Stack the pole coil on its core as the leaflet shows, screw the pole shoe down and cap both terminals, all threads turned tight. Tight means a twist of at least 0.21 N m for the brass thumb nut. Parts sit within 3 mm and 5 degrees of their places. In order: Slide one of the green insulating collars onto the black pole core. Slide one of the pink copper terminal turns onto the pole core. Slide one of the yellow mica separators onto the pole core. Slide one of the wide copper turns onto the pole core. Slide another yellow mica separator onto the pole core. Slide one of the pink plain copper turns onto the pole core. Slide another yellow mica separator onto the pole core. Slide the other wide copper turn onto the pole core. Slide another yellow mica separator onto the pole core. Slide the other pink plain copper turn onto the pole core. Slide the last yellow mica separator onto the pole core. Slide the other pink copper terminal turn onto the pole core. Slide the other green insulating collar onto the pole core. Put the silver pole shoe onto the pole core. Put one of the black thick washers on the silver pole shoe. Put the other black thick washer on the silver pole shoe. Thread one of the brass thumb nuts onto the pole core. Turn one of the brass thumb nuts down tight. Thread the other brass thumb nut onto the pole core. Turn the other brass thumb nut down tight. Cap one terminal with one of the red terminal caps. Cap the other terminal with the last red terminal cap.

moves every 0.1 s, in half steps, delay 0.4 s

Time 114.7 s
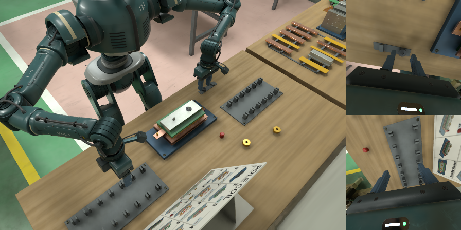C552 R464682335500600501566501425078e395639361 L542712460500600501425501434040e570650529

L499518502
L500514500500500500477
L502510501
L500506500
hold
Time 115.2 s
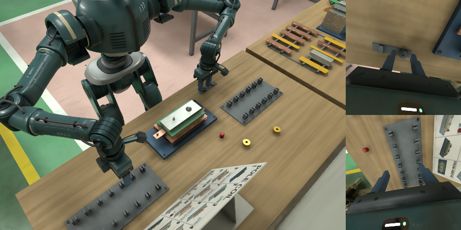C552 R464682335500600501566501425078e395639361 L542715460500600501425501434040e570652529

hold
L500494500
L498484499500498500492
L495466490e505488488
L487452475e509486468
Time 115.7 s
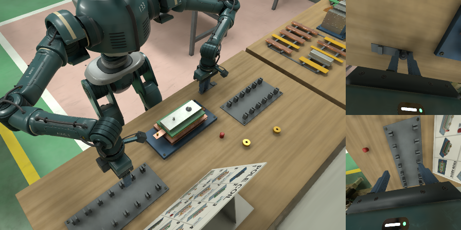C552 R464682335500600501566501425078e395639361 L542716460500600501425501434023e570652529

L471444451e511492433
L457440428
L451440414
L447440408
L445446409
